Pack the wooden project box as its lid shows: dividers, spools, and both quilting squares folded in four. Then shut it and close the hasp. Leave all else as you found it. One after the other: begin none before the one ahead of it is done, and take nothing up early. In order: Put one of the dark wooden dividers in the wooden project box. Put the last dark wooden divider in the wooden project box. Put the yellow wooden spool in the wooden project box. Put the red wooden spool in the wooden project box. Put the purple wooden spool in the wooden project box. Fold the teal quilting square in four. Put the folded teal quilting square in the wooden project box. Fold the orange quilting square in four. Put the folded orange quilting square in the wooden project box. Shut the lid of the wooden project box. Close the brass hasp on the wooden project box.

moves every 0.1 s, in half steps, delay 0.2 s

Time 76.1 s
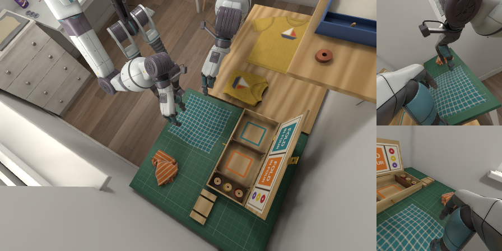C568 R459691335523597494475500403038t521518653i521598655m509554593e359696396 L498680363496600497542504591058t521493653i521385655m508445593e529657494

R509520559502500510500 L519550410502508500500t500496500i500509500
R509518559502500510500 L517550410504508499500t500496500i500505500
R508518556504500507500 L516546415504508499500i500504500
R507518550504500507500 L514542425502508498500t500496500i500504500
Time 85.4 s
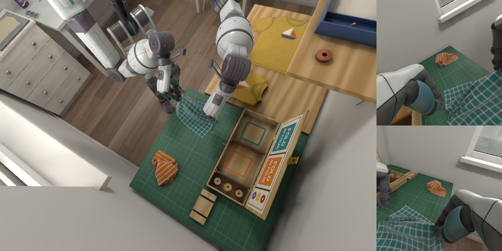C568 R450688360528595485450501413000t522549654i525567656m509556579e361703423 L492688335491600505550500587000t520449653i525433655m509445581e520656463

R478486511500498502500e500502529 L481484514502498502500t504476491i505526490m500499497
R493498504 Lt504477491m500500496
Lt504482493i504520492m500500496
Lt503491497i502511496
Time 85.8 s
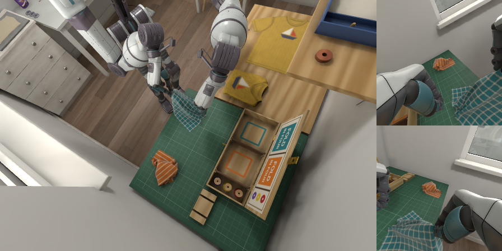C568 R445683363527595485451500413000t522549654i525567656m509556579e361704430 L487684340491599505548500587000t519447653i525435655m509445583e521656466

Lt503490497m500500501
Lt502484494i499517493
Lt503482494i502519493m500500501
R498502500 Lt503483494m500500499
